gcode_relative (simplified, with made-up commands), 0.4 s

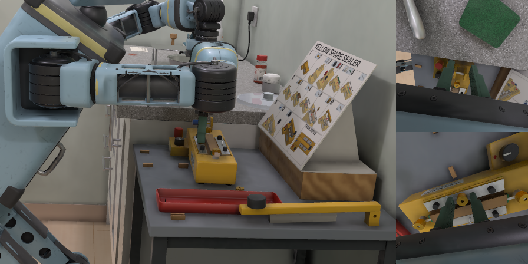R 432 24 86, 0 0 -100, 9 100 0, 30. L 452 259 187, 0 -1 -100, 100 -1 0, 29. Base. Camera 217 -1636 536, 12 96 -25, 99 -10 9

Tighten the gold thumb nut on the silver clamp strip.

T1 G91 G1 X-0.3 Y0.3 Z-0.1 A0.0 B0.0 C48.7 S29.7
